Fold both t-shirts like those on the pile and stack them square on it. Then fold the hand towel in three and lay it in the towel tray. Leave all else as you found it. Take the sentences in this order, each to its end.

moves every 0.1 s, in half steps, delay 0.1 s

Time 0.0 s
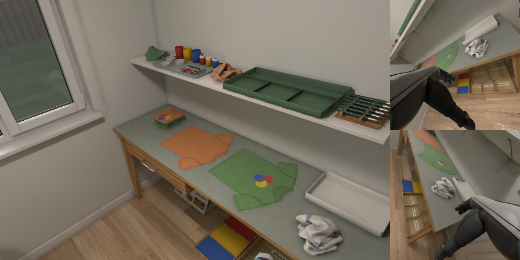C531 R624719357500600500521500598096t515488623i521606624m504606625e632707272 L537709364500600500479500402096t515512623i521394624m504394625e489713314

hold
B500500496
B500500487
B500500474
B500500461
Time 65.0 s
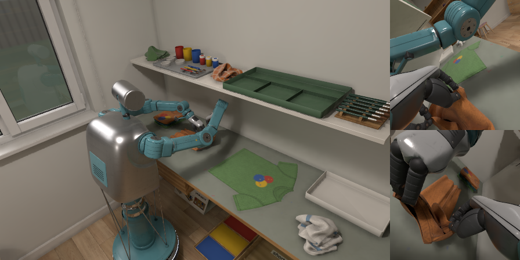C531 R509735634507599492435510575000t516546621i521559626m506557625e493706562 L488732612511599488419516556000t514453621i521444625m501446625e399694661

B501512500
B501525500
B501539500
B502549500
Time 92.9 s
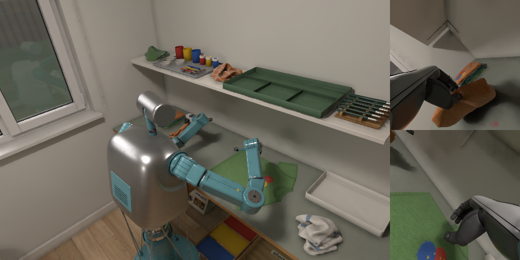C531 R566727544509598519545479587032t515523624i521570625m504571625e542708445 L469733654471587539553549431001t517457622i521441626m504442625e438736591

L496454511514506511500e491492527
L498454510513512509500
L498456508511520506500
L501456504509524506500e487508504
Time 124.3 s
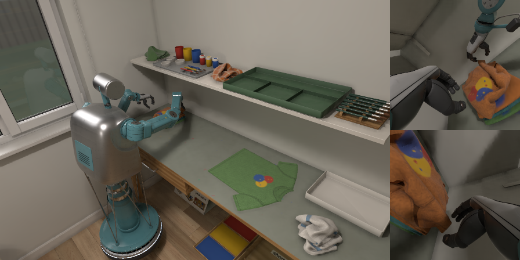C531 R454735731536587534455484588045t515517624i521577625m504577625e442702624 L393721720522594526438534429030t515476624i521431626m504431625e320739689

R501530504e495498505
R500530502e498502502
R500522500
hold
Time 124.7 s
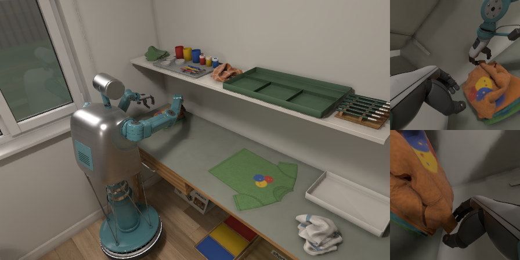C531 R454741733536587534455484588045t515517624i521577625m504577625e440702625 L393721720522594526438534429030t515476624i521431626m504431625e320739689

R500504498
hold
hold
hold
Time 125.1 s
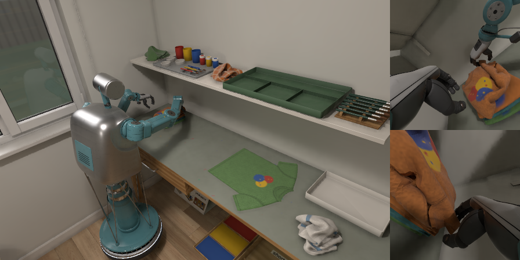C531 R454743732536587534455484588045t515517624i521577625m504577625e441702625 L393721720522594526438534429030t515476624i521431626m504431625e320739689

Rt500502500i500498500m500497500
Rt501504500m500499500
Rt501514498i500491499m500495499
Rt500501500i500499500m500499500
Rt500509499i500493499m500495499
Rt500497501i500499500m500499500
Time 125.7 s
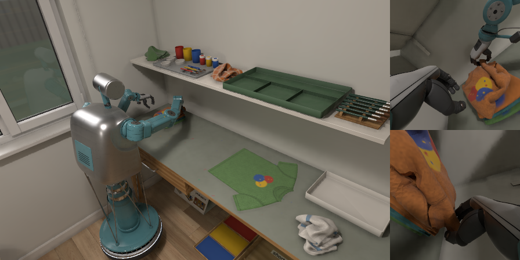C531 R454743732536587534455484588033t515524623i521572625m504573625e441702625 L393721720522594526438534429030t515476624i521431626m504431625e320739689

Rt500502500i500497500m500499500
Rt501514497i500490498m500495499
Rt500499500i500501500m500501500
Rt500507499i500496499m500497500
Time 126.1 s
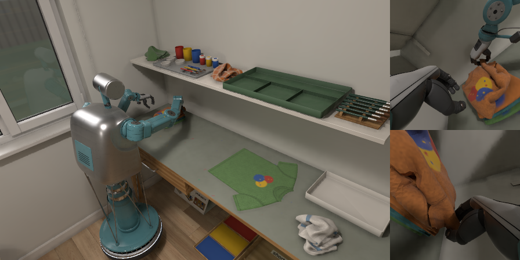C531 R454743732536587534455484588019t516532623i521564624m504569624e441702625 L393721720522594526438534429030t515476624i521431626m504431625e320739689

Rt499495502i500502501m500499501
Rt500498501m500496500
Rt500500501i500500501m500499500
Rt501514496i499492498m500496499
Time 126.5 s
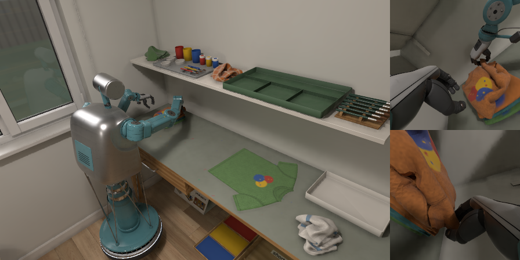C531 R454743732536587534455484588022t515529624i521566625m504567625e441702625 L393721720522594526438534429030t515476624i521431626m504431625e320739689

Rt502524492i499485495m500493498
Rt504532485i499478491m501488496
Rt503525487i500482492m501489496
Rt504525486i500481492m500492497
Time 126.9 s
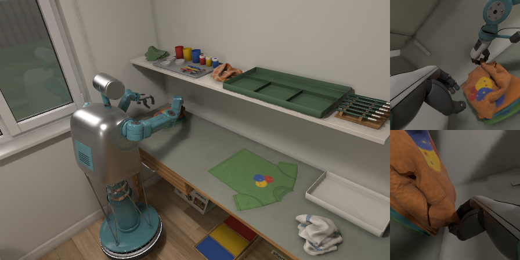C531 R454743732536587534455484588000t516544620i521558623m505559622e441702625 L393721720522594526438534429030t515476624i521431626m504431625e320739689

Rt503526485i498480491m500493497
Rt503526485m500492497
Ri493481491m500492497
Rt506525486i497478490m501491497
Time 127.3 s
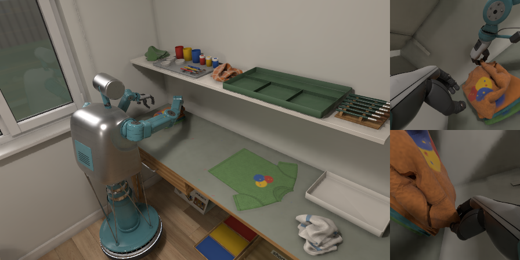C531 R454743732536587534455484588000t514547619i522557623m504558623e441702625 L393721720522594526438534429030t515476624i521431626m504431625e320739689

Rt507526485i499476489
Rm501490496
Rt506527484i498476488m500489495
Rt506528484
hold
Ri498475488
hold
Rm502489495
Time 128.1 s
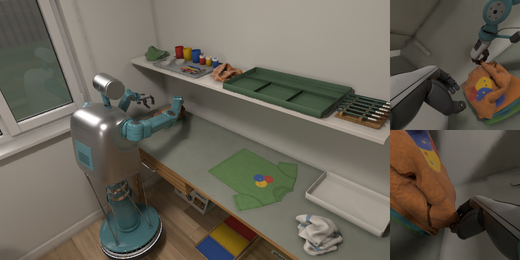C531 R454743732536587534455484588000t513546620i521557625m503557624e441702625 L393721720522594526438534429030t515476624i521431626m504431625e320739689

Rt507529483
R500492500502502500500m501488495
R498478498504504503500
R495462493507508505500i498474487
R492448488509512506500
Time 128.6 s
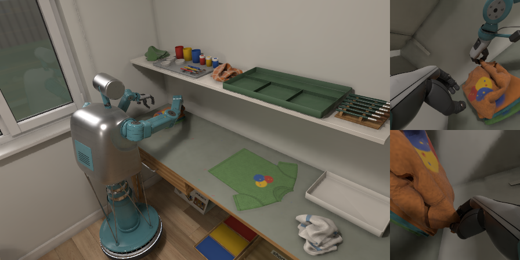C531 R454741732536587535457483589000t513546621i521557625m503557624e442702624 L393721720522594526438534429030t515476624i521431626m504431625e320739689

R491444484511514506500t507530482
R489444482513514509500m502488494
R490448478513512509500
R491450474511512508500
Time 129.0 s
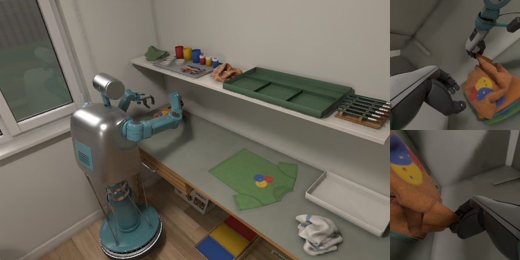C531 R452729729535585538466474590000t513546621i521557625m503557624e449703618 L393721720523594526438534429030t515476624i521431626m504431625e320739689

R491454472510512510500
R487460471511512514500e523506474
R483464470513512517500e521510476
R481466470513512517500
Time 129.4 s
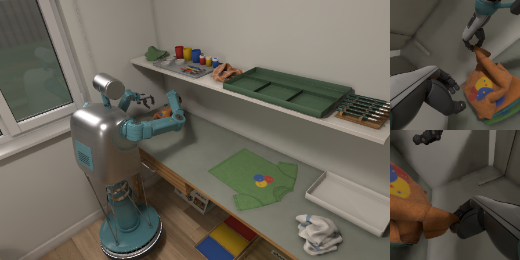C531 R449720724532585542477464590000t513546621i521557625m503557624e455704613 L393721720522594526438534429030t515476624i521431626m504431625e320739689

R480470468511512516500
R478470465511510516500
R477470461513510517500
R480470457513512519500
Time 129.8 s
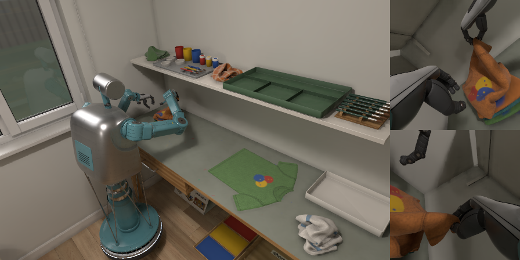C531 R445713717526584548489453588000t513546621i521557625m503557624e458708608 L393721720522594526438534429030t515476624i521431626m504431625e320739689

R476472455513512519500
R475474452511510516500
R473476450511510516500
R474478448513512517500
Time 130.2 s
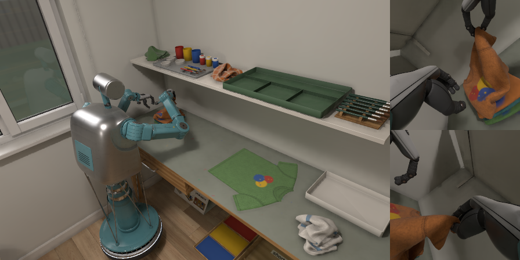C531 R440707709520582553502445584000t513546621i521557625m503557624e459713603 L393721720522594526438534429030t515476624i521431626m504431625e320739689

R474484454511510514500
R479488463508508512500e500514488
R486492479505504507500
R494498491
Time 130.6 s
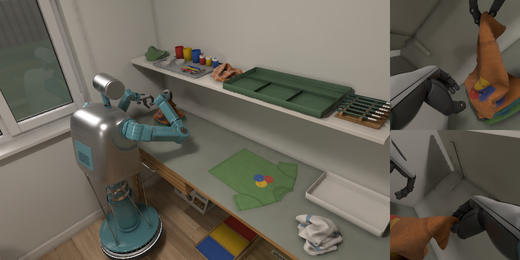C531 R434702698514579559515439578000t513546621i521557625m503557624e459718599 L393721720522594526438534429030t515476624i521431626m504431625e320739689

hold
hold
hold
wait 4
R512490492502504500500
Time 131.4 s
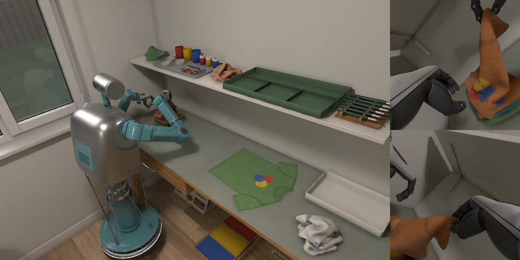C531 R433702697514579560516439577000t513546621i521557625m503557624e459719598 L393721720522594526438534429030t515476624i521431626m504431625e320739689

R524480480502506500500
R537470468504508499500
R544464464507510497500
R547460460509512498500
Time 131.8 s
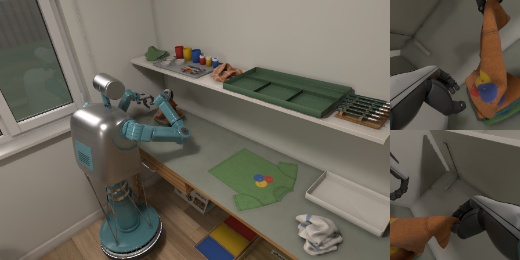C531 R437699694515578561518438576000t513546621i521557625m503557624e461718596 L393721720522594526438534429030t515476624i521431626m504431625e320739689

R547458458508512500500
R548460454508512500500
R548464454507512497500e524484462
R540470463507510497500e519484467
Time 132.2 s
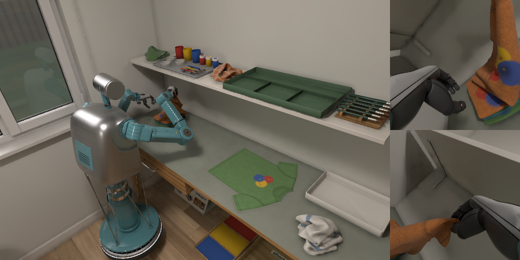C531 R448690684522574564524432570000t513546621i521557625m503557624e466716589 L393721720522594526438534429030t515476624i521431626m504431625e320739689

R529476475504508499500
R515488487
hold
hold
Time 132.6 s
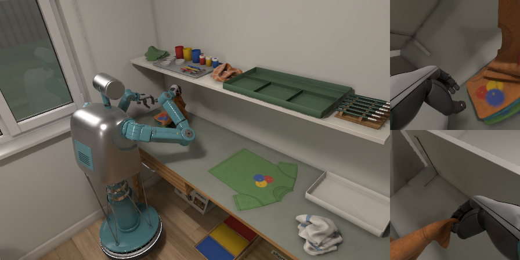C531 R455685679526571565527430566000t513546621i521557625m503557624e469713584 L393721720522594526438534429030t515476624i521431626m504431625e320739689

hold
hold
B499494497
B497482492
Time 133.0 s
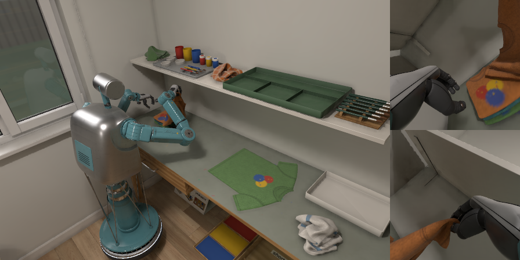C531 R455685678527571565527430566000t513546621i521557625m503557624e469713584 L393721720522594526438534429030t515476624i521431626m504431625e320739689

R505500497502500500500 B495467487
B493455482
B491447478
B490444477
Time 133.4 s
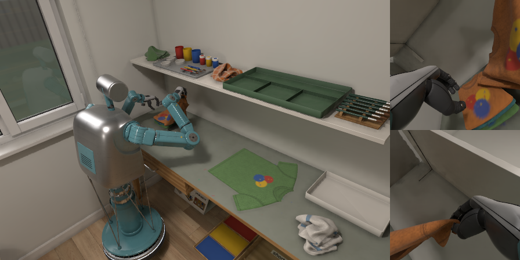C531 R467685664529571564530430565000t513546621i522557625m503557624e477713569 L407721708524594525436534432030t515476624i521431626m504431625e333739680

R498500498 B491444477
B492448478
B493456481
B494468486
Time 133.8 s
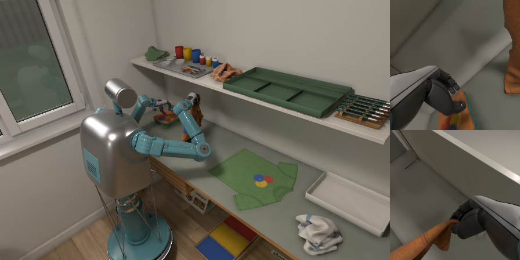C531 R489685636534571562534430562000t513546621i521557625m503557624e492713540 L432721684525594524431534436030t515476624i521431626m504431625e356739661

B497481492
hold
hold
hold
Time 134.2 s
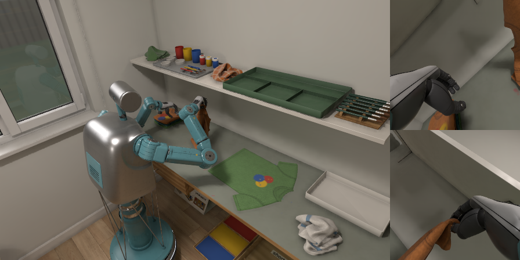C531 R497685624535571561536429561000t513546621i521557625m503557624e498713528 L442721674526594523429534438030t515476624i521431626m504431625e365739653

hold
hold
hold
hold
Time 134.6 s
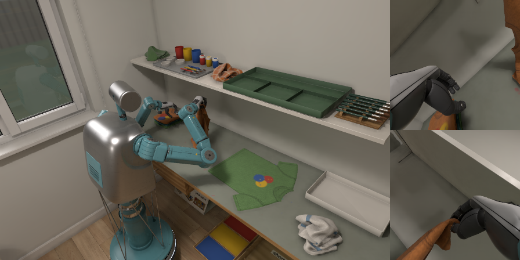C531 R497685625535571561536430561000t513546621i521557625m503557624e497713529 L441721674526594523429534438030t515476624i521431626m504431625e364739654

hold
hold
hold
hold
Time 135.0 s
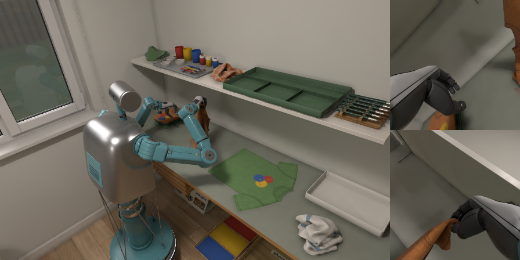C531 R497685625535571561536430561000t513546621i521557625m503557624e497713529 L441721674526594523429534438030t515476624i521431626m504431625e365739654

hold
hold
hold
B493501500
B480501500
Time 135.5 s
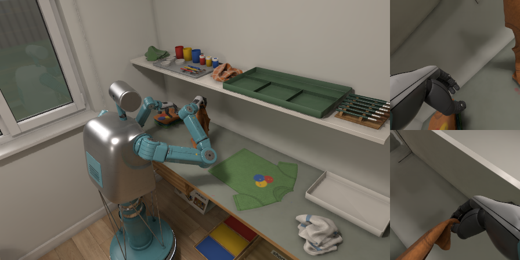C531 R497685625535571561536430561000t513546621i521557625m503557624e497713529 L441721674526594523429534438030t515476624i521431626m504431625e365739654

B466500500
B454500501
B446500501
B443500500
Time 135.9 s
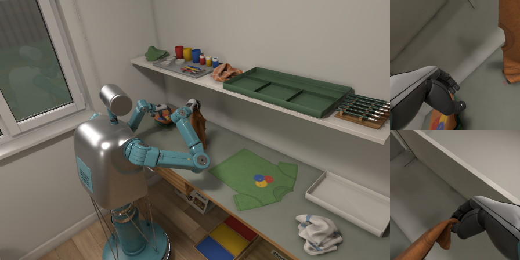C531 R485685614535571561536430561000t513546621i521557625m503557624e487713520 L429721663526594523429534438030t515476624i521431626m504431625e354739645

B443500500
B447501500
B456501500
B467500501
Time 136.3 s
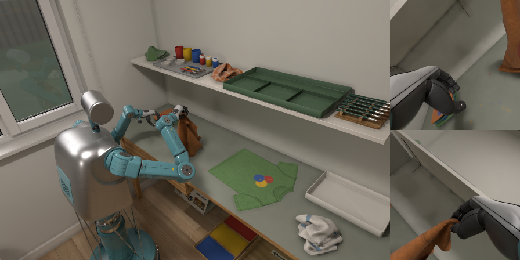C531 R466685597535571561536429561000t513546621i521557625m503557624e469713503 L411721646526594523429535438030t515476624i521431626m504431625e336739627

B481500501
hold
hold
hold
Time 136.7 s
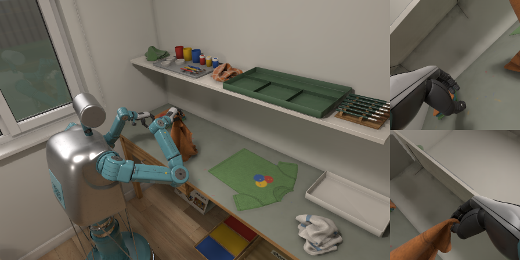C531 R460685592535571561535429561000t513546621i521557625m503557624e462713496 L405721641526594523429535438030t515476624i521431626m504431625e328739621

hold
hold
hold
hold
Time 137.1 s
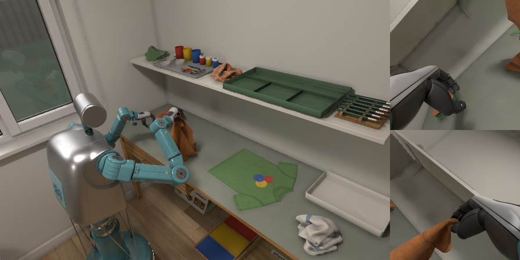C531 R461685593535571561536430561000t513546621i521557625m503557624e462713497 L406721642526594523429534438030t515476624i521431626m504431625e329739621

hold
hold
R500498500 L500498500
R500490500e493500505 L500490500e501494496
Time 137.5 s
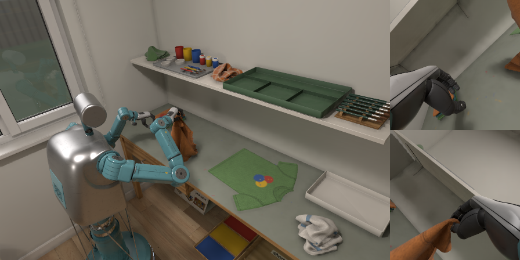C531 R461685593535571561536430561000t513546621i521557625m503557624e462713497 L406721642526594523429534438030t515476624i521431626m504431625e329739621

R498478498e486494508 L498478500e502482492
R496464497e480484506 L498466498e498468487
R498454498e478472506 L498454498e498458487
R500446500e480464508 L500444500e502450488
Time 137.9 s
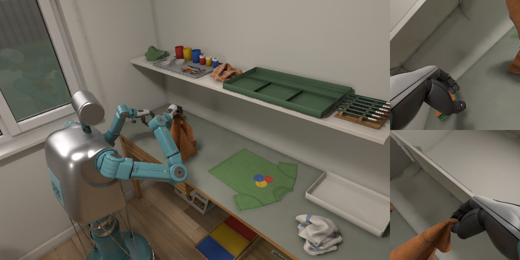C531 R461679592535571561535429561000t513546621i521557625m503557624e460712498 L405715642526594523429534438030t515476624i521431626m504431625e329735620

R500444500e482460507 L500446500e502450490
R500448500500500498500e485460503 L500450500e500452492
R498456500e486464499 L500456500500500498500e494456491
R500460500e484466499 L500460500e494458489
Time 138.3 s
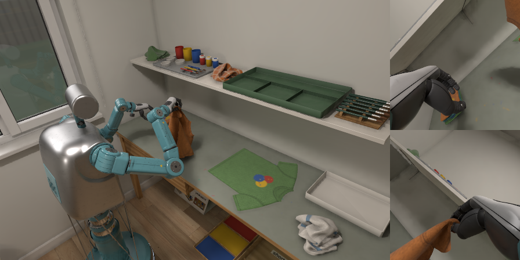C531 R461667592536571561535429561000t513546621i521557625m503557624e456703500 L405704642526594523429535438030t515476624i521431626m504431625e330724618

R500460500e486464499 L500460500e496456489
R500458500e486462499 L500458500e498456491
R500460500e486462499 L500458500e498456491
R502460500e486464499 L500460502e498456491
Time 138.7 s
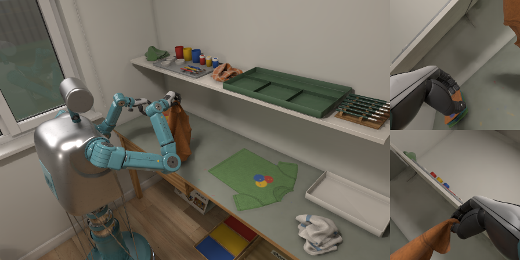C531 R461659592536571561535429561000t513546621i521557625m503557624e453695499 L405695642527594523430535438030t515476624i521431626m504431625e329715616

R502460500e485464501 L500460500e498456491
R500460500e485464501 L500462500e498458491
R500460500e487464504 L500462500e500458490
R500462500500500502500e485466503 L500464500500500502500e500458490
